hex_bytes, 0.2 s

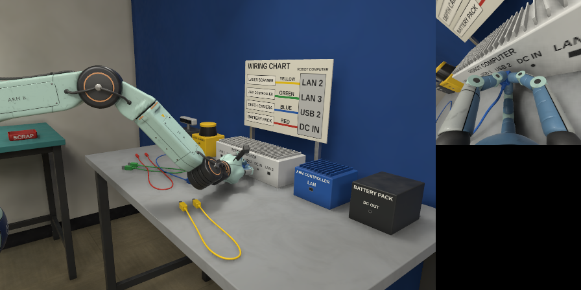R 92 339 1058, 51 19 84, 24 90 -36, 5, tips 0 -11 146, 6 4 144, -12 7 145. Base. Camera 381, 0 24 97, 100 0 0

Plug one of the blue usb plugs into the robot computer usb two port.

80C8038007FE80D7FDF5980080080080C81E8197FD81480D800800800
